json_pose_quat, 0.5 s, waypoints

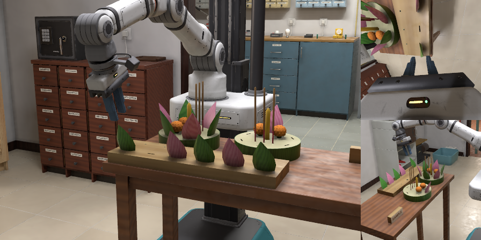R 710 28 141, -35 0 -94, 94 1 -35, 28. Base. Camera 1652 672 388, -87 -43 -23, -44 90 -1
{"arm": {"position": [0.710, 0.028, 0.141], "rotation": [0.126, -0.694, -0.698, 0.124], "gripper": 0.028}, "base": [0.000, 0.000, 0.000]}

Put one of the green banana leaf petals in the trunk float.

{"arm": {"position": [0.682, 0.025, 0.066], "rotation": [0.123, -0.698, -0.695, 0.121]}}
